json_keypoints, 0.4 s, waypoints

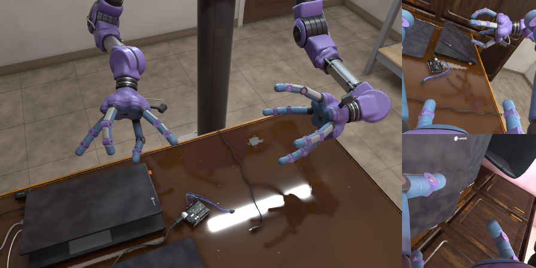R 632 -402 180, 87 -16 -46, 36 -43 83, 99, tips 0 -60 179, 146 0 157, 0 59 179, -145 0 158. L 659 30 226, 2 -100 -7, -38 -7 92, 195, tips 0 110 179, 110 0 179, 0 -109 179, -110 0 179. Camera 1271 -327 904, -67 14 -73, 20 98 1
{"right": {"points": [527.0, -383.5, 235.8, 610.2, -376.9, 130.9, 653.4, -427.8, 230.0], "thumb": [0.0, -59.8, 178.8], "index": [145.6, 0.0, 157.3], "middle": [0.1, 59.3, 178.8], "ring": [-145.4, 0.0, 157.5]}, "left": {"points": [656.9, 149.3, 234.2, 618.8, 21.6, 325.0, 700.0, 37.7, 126.1], "thumb": [0.0, 109.7, 178.9], "index": [109.8, 0.0, 178.8], "middle": [-0.1, -109.4, 178.6], "ring": [-109.8, 0.0, 178.8]}}

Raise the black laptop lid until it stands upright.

{"right": {"points": [629.9, -381.3, 252.0, 659.2, -377.9, 120.3, 749.4, -412.4, 197.5], "thumb": [0.0, -62.9, 178.7], "index": [145.8, 0.0, 157.1], "middle": [0.1, 62.4, 178.8], "ring": [-145.7, 0.0, 157.3]}, "left": {"points": [656.9, 149.5, 234.2, 618.8, 21.9, 325.1, 700.0, 37.8, 126.2], "thumb": [0.0, 109.8, 178.8], "index": [109.9, 0.0, 178.8], "middle": [0.0, -110.3, 178.7], "ring": [-109.9, 0.0, 178.8]}}
